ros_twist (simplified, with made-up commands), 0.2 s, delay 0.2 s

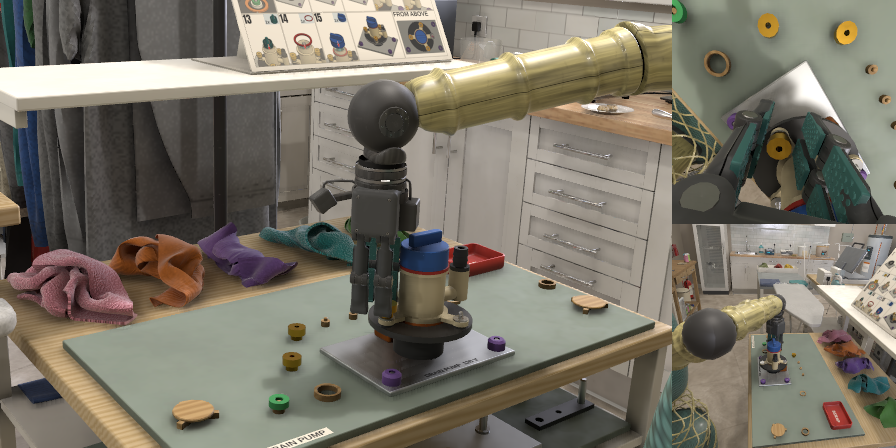R 637 -164 108, 0 0 -100, 49 -87 0, 32. Camera -42 660 533, 64 -71 -30, -73 -68 3

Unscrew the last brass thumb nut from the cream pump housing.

twist: {linear: {x: -0.028, y: 0.016, z: -0.002}, angular: {x: 0.00, y: 0.00, z: 1.96}}
gripper: {position: 0.015}
